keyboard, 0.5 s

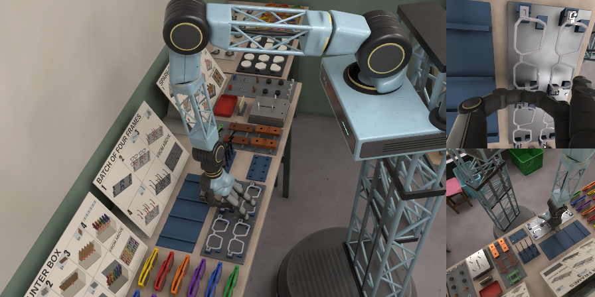R -93 1353 1061, 9 100 -3, 95 -10 -29, 0, tips 0 -11 158, 30 108 170, 0 8 160, -30 95 176. Camera 1390, -5 71 71, 100 7 0

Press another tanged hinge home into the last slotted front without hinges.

-
